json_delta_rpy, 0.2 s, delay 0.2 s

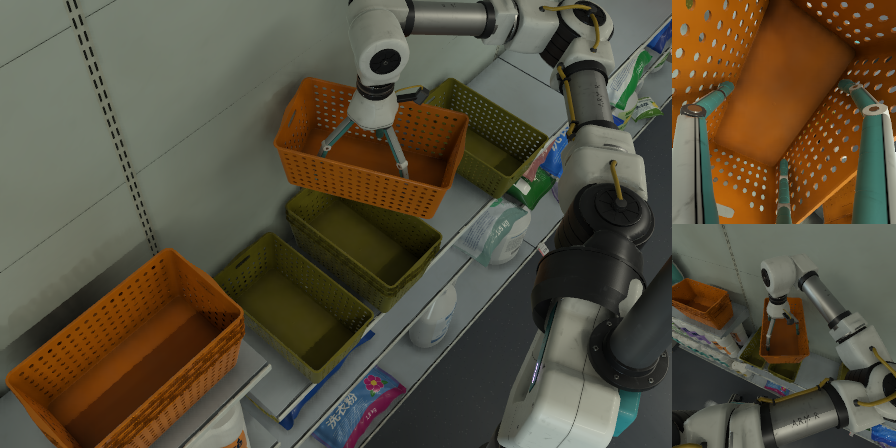R 407 -348 423, 0 0 -100, -10 99 0, 175, tips 0 -90 201, 83 48 199, -83 48 199. Base. Camera 162 447 1443, 20 -53 -82, -92 -39 2

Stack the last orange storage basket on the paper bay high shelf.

{"arm": {"position": {"x": 7.9, "y": 34.0, "z": 21.0}, "rotation": {"roll": 0.1, "pitch": 0.2, "yaw": 3.2}}}
